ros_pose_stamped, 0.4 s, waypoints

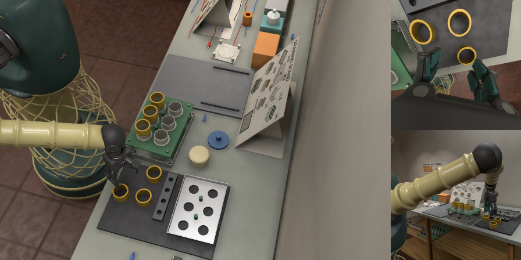R 747 -272 123, 0 1 -100, -21 -98 -1, 70. Camera 1346 -692 1354, -33 48 -82, 83 56 -1
pose: {position: {x: 0.7467, y: -0.2718, z: 0.1230}, orientation: {x: -0.994, y: 0.105, z: 0.002, w: 0.003}}
gripper: {position: 0.0696}

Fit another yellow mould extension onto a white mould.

pose: {position: {x: 0.7550, y: -0.3080, z: 0.0746}, orientation: {x: -0.997, y: 0.075, z: -0.001, w: 0.000}}
